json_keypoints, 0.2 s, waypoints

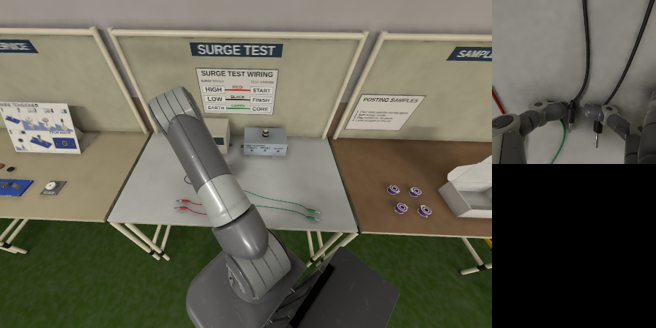R 509 -227 4, -9 -12 -99, 67 -74 3, 25, tips 0 -25 157, 30 122 159, 0 23 160, -30 123 158. Base. Head -45 50. Camera -6 103 895, 46 -46 -77, -71 -71 0
{"arm": {"points": [519.3, -212.8, 122.4, 494.0, -209.9, 3.0, 523.8, -243.3, 4.3], "thumb": [0.0, -25.1, 157.1], "index": [30.3, 122.3, 159.2], "middle": [0.0, 23.0, 159.8], "ring": [-30.3, 123.3, 158.3]}, "base": [0.0, 0.0, 0.000], "head": [-0.785, 0.872]}

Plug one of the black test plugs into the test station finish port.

{"arm": {"points": [518.0, -213.2, 120.1, 492.1, -209.8, 0.7, 522.6, -244.1, 2.0], "thumb": [0.0, -26.0, 158.3], "index": [30.3, 125.5, 156.1], "middle": [0.0, 23.7, 160.3], "ring": [-30.3, 124.8, 157.3]}, "base": [0.2, 0.0, 0.000], "head": [-0.784, 0.872]}
